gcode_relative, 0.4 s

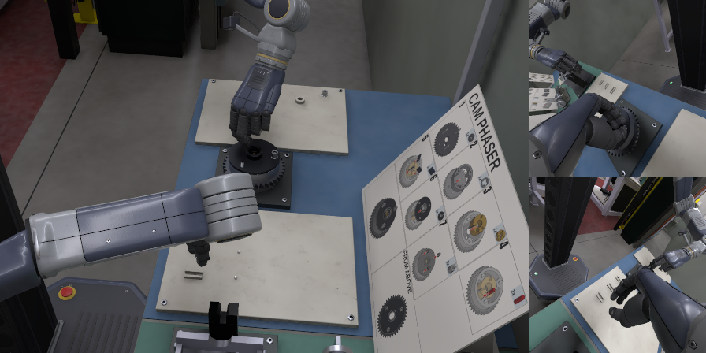R 388 -237 114, 0 0 -100, -34 94 0, 10, tips 15 35 125, 23 59 125, 6 60 125, -10 40 66, -21 39 60. L 432 89 76, 1 -1 -100, 41 91 0, 4, tips 18 -39 123, 24 -59 125, 6 -57 124, -10 -41 62, -22 -40 55. Base. Camera 487 -793 802, -1 73 -69, 100 6 4

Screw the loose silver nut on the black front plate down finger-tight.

T1 G91 G1 X0.0 Y0.0 Z0.0 A0.0 B0.0 C0.0 S10.5
T2 G91 G1 X-0.2 Y-0.5 Z1.2 A0.0 B0.0 C0.0 S13.7
T2 M100 (thumb) 0.2 0.4 0.0
T2 M100 (middle) 0.0 1.0 0.2
T2 M100 (ring) 0.1 0.0 2.6
T2 M100 (little) 0.3 -0.2 2.9
